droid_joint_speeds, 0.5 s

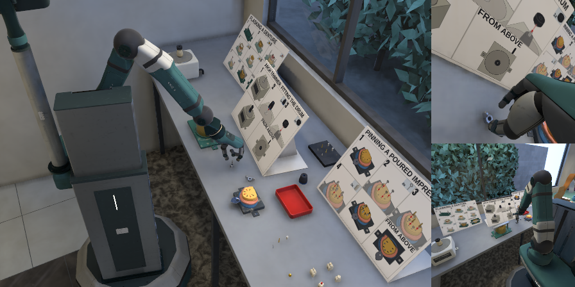R joints 109 18 127 -1 0, -81 -466 848, 0 1 -100, -32 -95 -1, 16, tips 15 25 125, 16 68 126, 6 43 74. Torso joints 527. Base. Camera -1213 -164 1940, 74 -15 -66, -20 -98 0

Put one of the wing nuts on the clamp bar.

[0.00, 0.08, 0.00, -0.09, 0.00, 0.84, 0.000, 0.000, 0.000, 0.000, 0.000, 0.000, 0.000, 0.000, 0.000, 0.000, 0.000, 0.000, 0.000]
